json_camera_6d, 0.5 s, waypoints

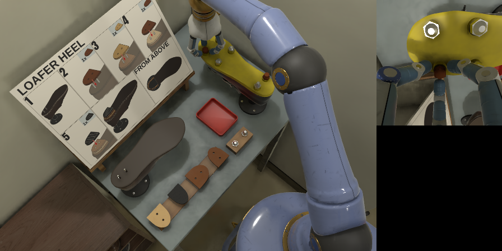R 50 -228 1024, 7 39 92, 13 91 -40, 26, tips 0 -21 146, 18 11 147, -18 11 147. Base. Camera 1008, -5 -40 -92
{"arm": {"position": [0.050, -0.228, 1.024], "rotation": [0.989, -0.145, -0.008, 0.130, 0.908, -0.399], "gripper": 0.026, "thumb": [0.000, -0.021, 0.146], "index": [0.018, 0.011, 0.147], "middle": [-0.018, 0.011, 0.147]}, "base": [0.000, 0.000, 0.000]}

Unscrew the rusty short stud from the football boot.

{"arm": {"position": [0.050, -0.227, 1.023], "rotation": [0.964, 0.210, -0.163, -0.256, 0.896, -0.363], "gripper": 0.026, "thumb": [0.000, -0.020, 0.147], "index": [0.018, 0.011, 0.147], "middle": [-0.018, 0.011, 0.147]}, "base": [0.000, 0.000, 0.000]}
